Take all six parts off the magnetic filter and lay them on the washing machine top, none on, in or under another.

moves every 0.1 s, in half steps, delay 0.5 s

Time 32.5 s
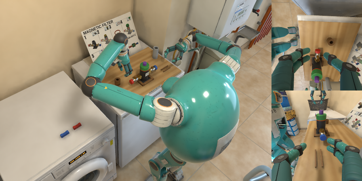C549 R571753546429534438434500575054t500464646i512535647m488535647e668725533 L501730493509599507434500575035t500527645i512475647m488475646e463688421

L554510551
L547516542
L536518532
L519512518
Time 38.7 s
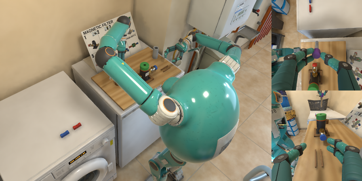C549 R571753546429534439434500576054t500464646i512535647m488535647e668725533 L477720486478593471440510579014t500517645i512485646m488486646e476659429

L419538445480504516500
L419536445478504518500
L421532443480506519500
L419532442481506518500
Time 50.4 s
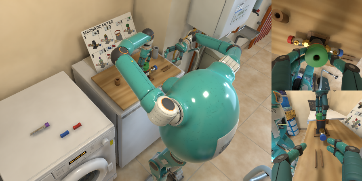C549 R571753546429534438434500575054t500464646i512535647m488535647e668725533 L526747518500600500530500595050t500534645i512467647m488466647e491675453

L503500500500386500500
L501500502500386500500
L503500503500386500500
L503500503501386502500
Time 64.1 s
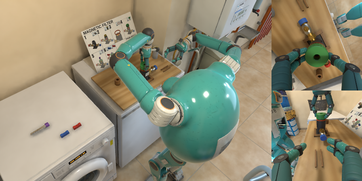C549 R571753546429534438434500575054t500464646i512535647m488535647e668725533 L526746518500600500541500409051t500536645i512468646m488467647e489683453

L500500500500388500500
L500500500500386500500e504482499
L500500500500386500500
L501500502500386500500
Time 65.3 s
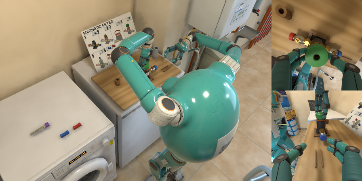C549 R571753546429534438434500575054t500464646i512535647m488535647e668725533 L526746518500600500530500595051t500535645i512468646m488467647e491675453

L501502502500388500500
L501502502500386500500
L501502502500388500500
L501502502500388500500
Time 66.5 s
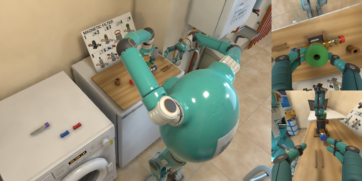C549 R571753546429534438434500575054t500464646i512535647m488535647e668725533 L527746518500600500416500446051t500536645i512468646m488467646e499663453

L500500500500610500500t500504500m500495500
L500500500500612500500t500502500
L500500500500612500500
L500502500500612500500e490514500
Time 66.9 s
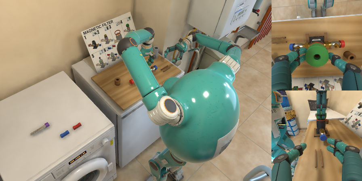C549 R571753546429534438434500575054t500464646i512535647m488535647e668725533 L526746518500600500415500448057t500539646i512465646m488464647e498663453

L500502500500614500500
L500500500500614500500
L499498498500614500500
L500500500500612500500
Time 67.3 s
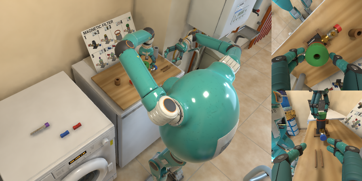C549 R571753546429534438434500575054t500464646i512535647m488535647e668725533 L527746518500600500403500524066t500543646i512459646m488459647e495668453

L500500500500612500500
L500502500500612500500
L500500500500612500500
L500500500500612500500
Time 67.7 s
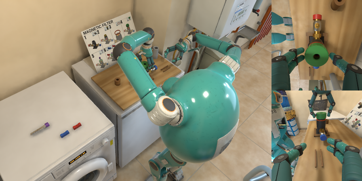C549 R571753546429534438434500575054t500464646i512535647m488535647e668725533 L526746518500600500453500588067t500543646i512459646m488459647e493672453

L500500500500612500500
L501502502500612500500e497510500
L500502500500614500500
L500500500502612499500
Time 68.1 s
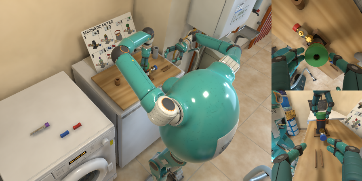C549 R571753546429534438434500575054t500464646i512535647m488535647e668725533 L526746518500600500544500590067t500543646i512459646m488459647e491676453

L500500500502614499500
L500500500500612500500
L500500500500612500500
L500500500500612500500
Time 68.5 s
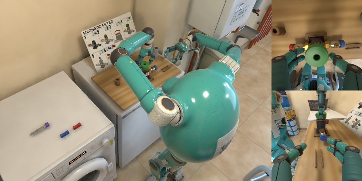C549 R571753546429534438434500575054t500464646i512535647m488535647e668725533 L526746518500600500592500538067t500543646i512459646m488459647e490678453

L500500500500612500500
L500500500500610500500
L500500500501600502500
L500500500500580500500e502500499
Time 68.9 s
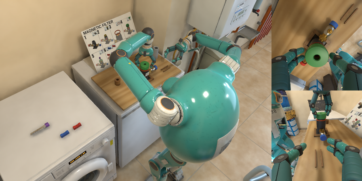C549 R571753546429534438434500575054t500464646i512535647m488535647e668725533 L526746518500600500590500457067t500543646i512459646m488459647e489681453

L500500500500546500500
L500500500500516500500
hold
Lt500496500i500504500m500504500
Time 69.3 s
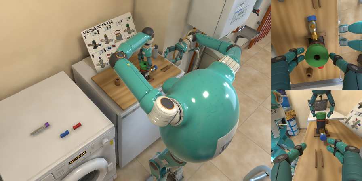C549 R571753546429534438434500575054t500464646i512535647m488535647e668725533 L526746518500600500530500405067t500543646i512459646m488459647e489684453

Lt500495500i500505500m500505500
Lt500495500m500505500
Lt500495500i500505500m500505500
Lt500495500i500505500m500505500
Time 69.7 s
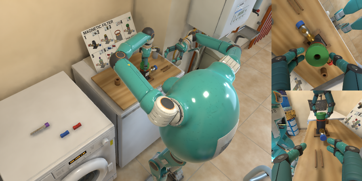C549 R571754546429534438434500575054t500464646i512535647m488535647e668725533 L526746518500600500501500400067t500543646i512459646m488459647e489684453

Lt500500499i500505500m500505500
Lt500501500i500505500m500505500
Lt500496499i500501500m500502500
Lt500488498i500505499m500506499
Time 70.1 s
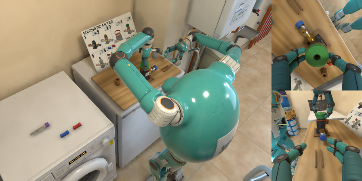C549 R571753546429534438434500575054t500464646i512535647m488535647e668725533 L526746518500600500502500400057t500538646i512464646m488464647e489683453

Lt500481496i500509498m500510498
Lt500481496i500512498m500512497
Lt500481496i500513498m500513497
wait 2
L500500500500468500500
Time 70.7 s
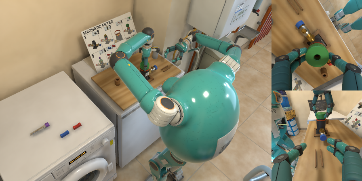C549 R571753546429534438434500575054t500464646i512535647m488535647e668725533 L527746518500600500502500400051t500536645i512467646m488467647e489683453

L500498500500434500500
L500498500500410500500
L500498500500396500500
L500498500500388500500
L500498500500386500500
L500498500500386500500
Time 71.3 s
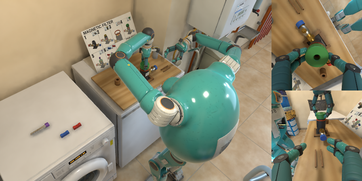C549 R571753546429534438434500575054t500464646i512535647m488535647e668725533 L527746518500600500518500402051t500536645i512468646m488467647e489683453

L500498500499386498500e504482499
L500498500499388498500
L500498500500386500500
L500498500500386500500
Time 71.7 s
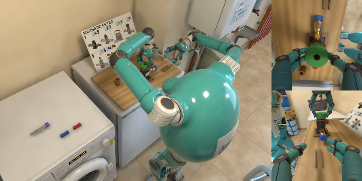C549 R571753546429534438434500575054t500464646i512535647m488535647e668725533 L526746518500600500581500441051t500536645i512468647m488467647e489681453

L500498500500388500500
L500498500500386500500
L500498500500386500500
L500498500500386500500
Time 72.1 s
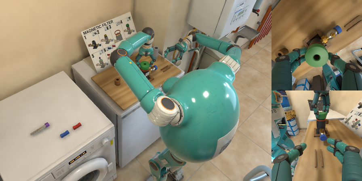C549 R571753546429534438434500575054t500464646i512535647m488535647e668725533 L526746518500600500598500521051t500536645i512468647m488467647e490678453

L500498500500386500500
L501498502500388500500e507478499
L501498502502388499500
L500498500502386499500
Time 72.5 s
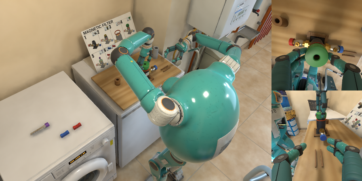C549 R571753546429534438434500575054t500464646i512535647m488535647e668725533 L526745518500600500541500591051t500535645i512468647m488467647e491675453

L501498502500386500500
L501498502500388500500
L501498502500388500500
L500498500500386500500
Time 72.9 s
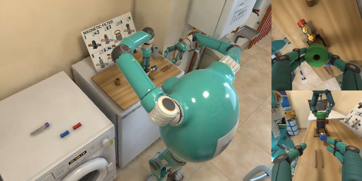C549 R571754546429534438434500575054t500464646i512535647m488535647e668725533 L526745518500600500469500595051t500535645i512467647m488467647e493671453

L501498502500386500500
L501498502500386500500e520472499
L500496503500394500500
L498488501500434500500
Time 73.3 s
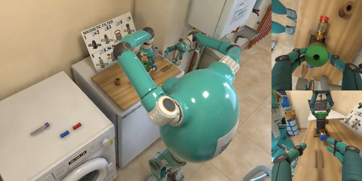C549 R571753546429534438434500575054t500464646i512535647m488535647e668725533 L526745518500600500409500541051t500535645i512467647m488467647e495668453

L498484501500476500500
L499488498500496500500
hold
hold
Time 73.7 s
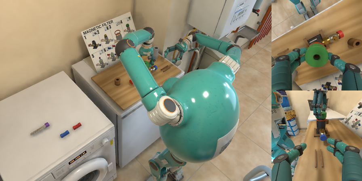C549 R571753546429534438434500575054t500464646i512535647m488535647e668725533 L526745518500600500412500452051t500535645i512467647m488467647e499662453

L500498500
L500494500
L500472500
L501446502
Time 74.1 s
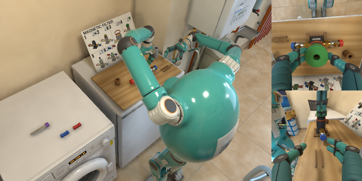C549 R571754546429534438434500575054t500464646i512535647m488535647e668725533 L526743518500600500418500442051t500535645i512467647m488467647e499661452

L501428502
L499424498
L485430491496504501500
L471444483488508502500
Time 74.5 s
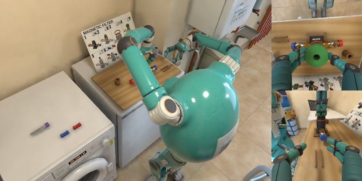C549 R571754546429534438434500575054t500464646i512535647m488535647e668725533 L526740518500600500418500443051t500535645i512467647m488467647e499660452

L448466470481516502500
L429486460474522503500
L420496452471524503500t500483497i500514497m500514497
L418498450471526503500
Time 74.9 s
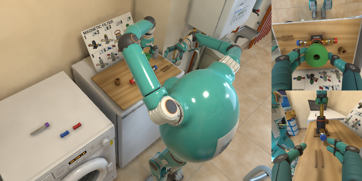C549 R571753546429534438434500575054t500464646i512535647m488535647e668725533 L525725517500600499417499444051t500535645i512467647m488467647e500653449

L420502452473526504500
L420508452471524506500
L423514452471524506500
L424522451470526504500
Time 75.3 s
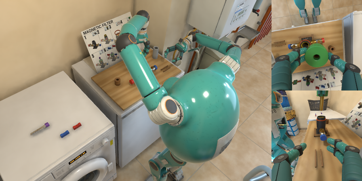C549 R571754546429534438434500575054t500464646i512535647m488535647e668725533 L511720509497598483410490457051t500535645i512467647m488467647e496654447

L424526451470526504500
L424528451473524504500
L424530451473524504500e493506498
L426530450470526504500e497506500
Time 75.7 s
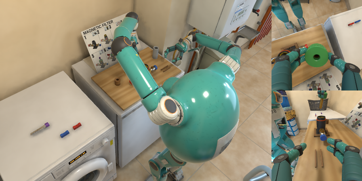C549 R571753546429534438434500575054t500464646i512535647m488535647e668725533 L494722498489593464405480478051t500535646i512468647m488467647e492658446

L428528453473526504500e490514498
L425532452473524504500e482522494
L423532452473524504500
L421532451471526503500
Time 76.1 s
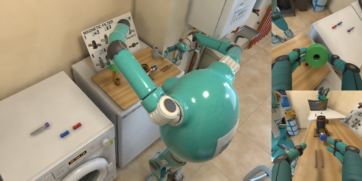C549 R571753546429534438434500575054t500464646i512535647m488535647e668725533 L477728487479583448403475500051t500535646i512468647m488467647e488662445

L424526451473526504500
L426530450471526506500
L427530451473526504500
L427530451473524504500
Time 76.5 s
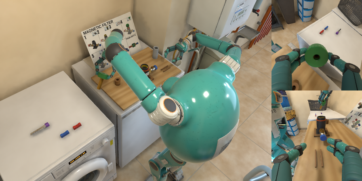C549 R571754546429534438434500575054t500464646i512535647m488535647e668725533 L458735475464568436407476526051t500535646i512468647m488467647e485666444

L427528451473524504500
L427530448471526503500
L424528448471526503500
L426530450473524504500e474532477
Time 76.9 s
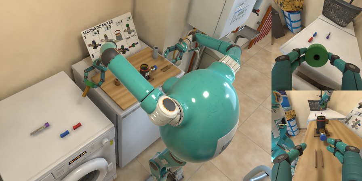C549 R571753546429534438434500575054t500464646i512535647m488535647e668725533 L442741464450553431414481548051t500535646i512468647m488467647e480670442

L436536456475524505500e473540476
L450544463477522503500e474548477
L468554477486514501500e483552488
L481564487e488562494
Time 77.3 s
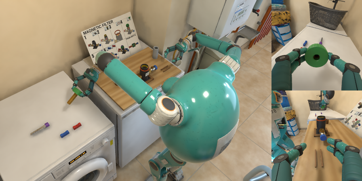C549 R571753546429534438434500575054t500464646i512535647m488535647e668725533 L427746454438539432424491564051t500535646i512468647m488467647e476675438

L491566495e492566496
L499566498
L502554499
L503536500
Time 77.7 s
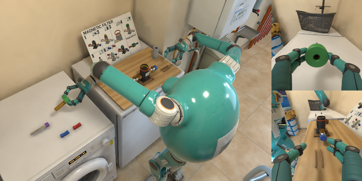C549 R571754546429534438434500575054t500464646i512535647m488535647e668725533 L416756447428527436434500575051t500535646i512468647m488467647e471686434

L500524500
L500522500
L500514500
hold
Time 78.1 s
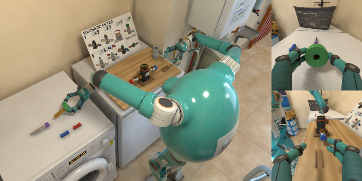C549 R571754546429534438434500575054t500464646i512535647m488535647e668725533 L414770446427527437434500575051t500535646i512468647m488467647e471698435

L502502499500500500500
hold
Lt500487498i500510498m500511498
L500502500t500496499i500503499m500504499
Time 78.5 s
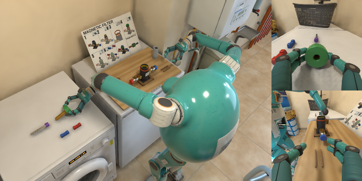C549 R571753546429534438434500575054t500464646i512535647m488535647e668725533 L415773446427527437434500575051t500535646i512468647m488467647e471702435

L500504500t500501500i500499500m500499500
Lt500502500i500498500m500498500
Lt500503500i500497500m500496500
Lt500503500i500496500m500495500
Lt500507500i500491500m500492500
L500498500t500507500
L501494502t500505500
